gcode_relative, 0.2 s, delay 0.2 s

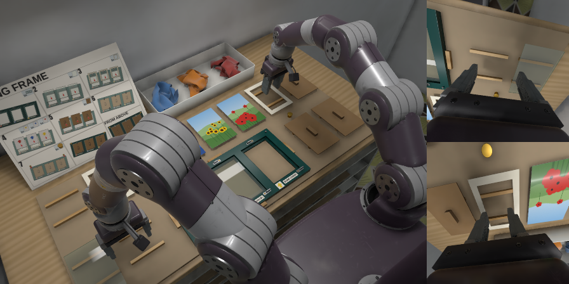R 597 -306 66, 13 0 -99, -1 100 0, 42. L 368 346 73, -1 1 -100, -1 100 1, 86. Base. Camera -20 348 849, 53 -35 -78, -57 -82 -2

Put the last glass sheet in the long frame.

T1 G91 G1 X-0.1 Y0.3 Z0.2
T2 G91 G1 X-0.6 Y39.3 Z-3.3 A-2.7 B0.1 C-0.1 S85.6
